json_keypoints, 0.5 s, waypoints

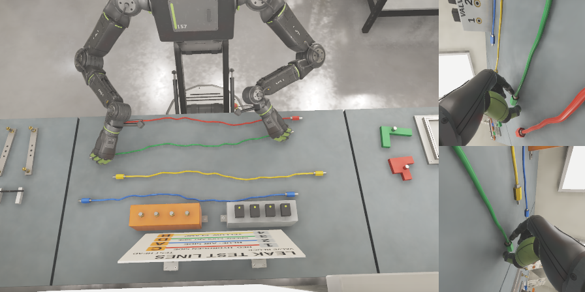R 481 -398 14, 1 -71 -70, 99 9 -8, 16, tips 15 25 125, 15 68 125, 6 44 74, -10 40 66, -22 39 59. L 410 334 14, -12 69 -71, -99 -10 7, 16, tips 15 -24 124, 15 -68 125, 6 -44 74, -10 -40 67, -22 -39 59. Base. Camera 937 59 1140, -39 1 -92, 4 100 -1
{"right": {"points": [479.8, -312.5, 98.2, 463.3, -399.4, 15.2, 499.0, -396.1, 12.5], "thumb": [14.6, 24.9, 124.6], "index": [14.7, 67.9, 125.3], "middle": [6.1, 43.8, 74.3], "ring": [-10.0, 39.9, 66.1], "little": [-21.6, 39.5, 59.0]}, "left": {"points": [424.1, 250.7, 98.9, 391.5, 332.1, 15.0, 427.6, 335.7, 12.4], "thumb": [15.1, -24.4, 124.0], "index": [14.6, -67.8, 125.2], "middle": [6.3, -43.8, 74.4], "ring": [-9.9, -40.0, 66.6], "little": [-21.6, -39.2, 59.3]}, "base": [0.0, 0.0, 0.000]}

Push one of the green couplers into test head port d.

{"right": {"points": [480.2, -313.1, 95.8, 470.9, -399.2, 12.0, 490.7, -397.4, 10.4], "thumb": [14.7, 34.6, 124.6], "index": [15.7, 59.4, 125.8], "middle": [6.0, 43.7, 74.3], "ring": [-10.1, 39.9, 66.1], "little": [-20.9, 39.2, 58.4]}, "left": {"points": [424.5, 251.5, 96.5, 395.6, 333.2, 12.5, 422.8, 335.9, 10.2], "thumb": [15.2, -30.5, 124.5], "index": [15.7, -60.2, 125.6], "middle": [6.2, -43.8, 74.7], "ring": [-9.9, -40.1, 66.1], "little": [-21.4, -39.2, 59.2]}}
